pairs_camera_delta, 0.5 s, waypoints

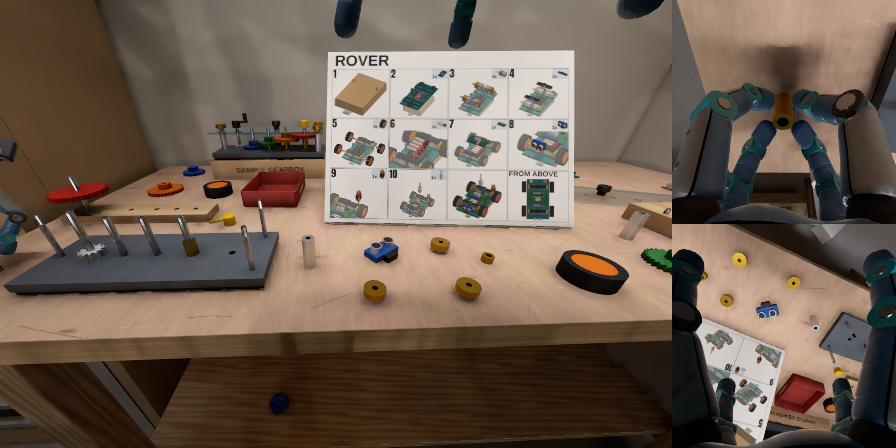R 76 -122 134, 0 88 48, -94 -16 29, 126, tips 0 -73 123, 72 0 123, 0 72 123, -72 0 123. L -440 35 298, 0 88 48, 68 -35 65, 22, tips 0 17 123, 18 0 123, 0 -18 123, -18 0 123. Base. Head 19 29. Camera 204, 0 -88 -48

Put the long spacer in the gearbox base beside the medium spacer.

R: position x=+0 y=+0 z=+0 | L: position x=+0 y=+0 z=+0 grip=-22 thumb thumb_x=+0 thumb_y=-7 thumb_z=+0 index index_x=-10 index_y=+0 index_z=+0 middle middle_x=+0 middle_y=+7 middle_z=+0 ring ring_x=+7 ring_y=+0 ring_z=+0
